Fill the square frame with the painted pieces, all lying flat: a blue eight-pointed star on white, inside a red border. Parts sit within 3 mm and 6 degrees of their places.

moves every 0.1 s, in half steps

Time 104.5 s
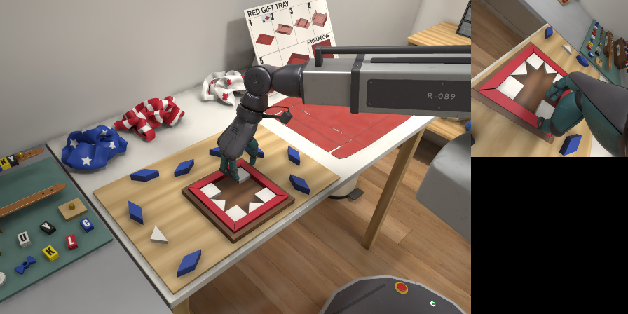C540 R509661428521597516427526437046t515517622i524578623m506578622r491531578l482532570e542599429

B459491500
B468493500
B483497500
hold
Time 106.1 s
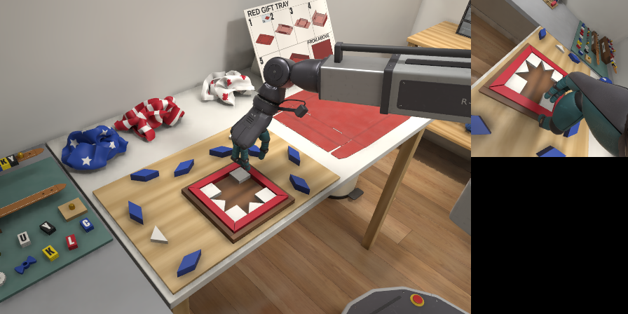C540 R515657434514599509418517445034t515523622i524572623m506572623r491532578l482532570e550598434

R473498607493518511500t500501500i500499500m500499500
R473506607493516513500
R475516607493516513500
R475522607493518513500
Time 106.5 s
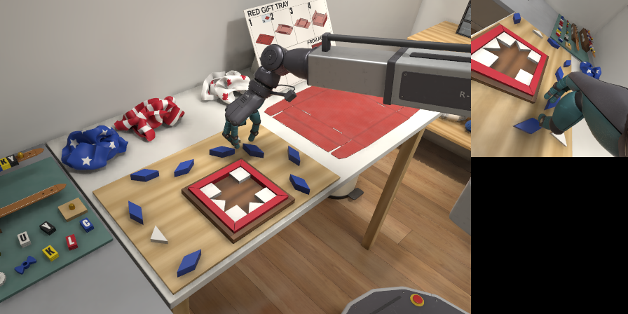C540 R509659457507600502411507455033t515523622i524571623m506572623r491532578l482532570e548601455

R475530607495518515500
R477532603497516514500
R483524572497512510500i500501500
R492512537
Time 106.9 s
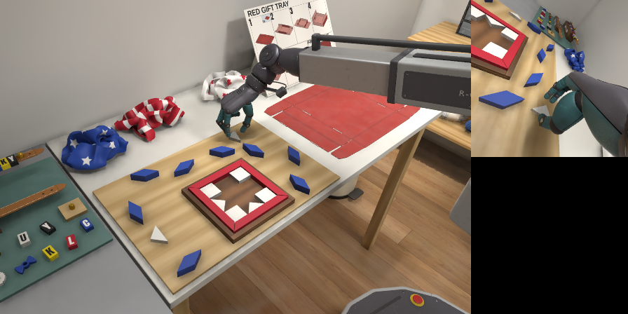C540 R504665474499600498407498464033t515523622i524571623m506572623r491532578l482532570e547609472

R497504512500502502500
hold
hold
hold
hold
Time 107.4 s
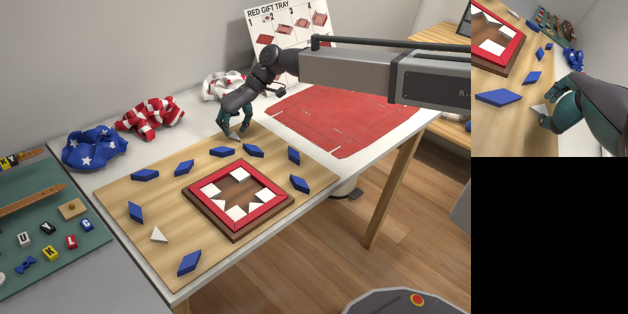C540 R504665475498600498407498464033t515523622i524572623m506572623r491532578l482532570e547610473

hold
hold
R502498500
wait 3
R500504502
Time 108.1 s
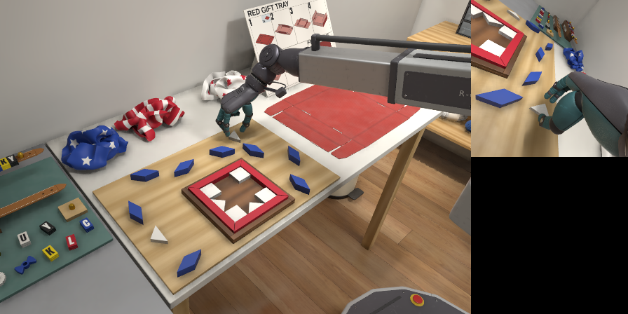C540 R504665475498600498407498464033t515523622i524572623m506572623r491532578l482532570e547609473

R502510502500500502500
R502516502
R502520502
R500518502
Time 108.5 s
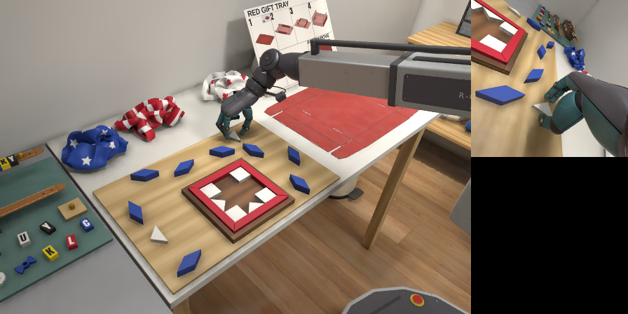C540 R504669475498600499407497464033t515523622i524572623m506572623r491532578l482532570e548612473

R500510500
R500504500
hold
Rt500504500i500495500m500497500
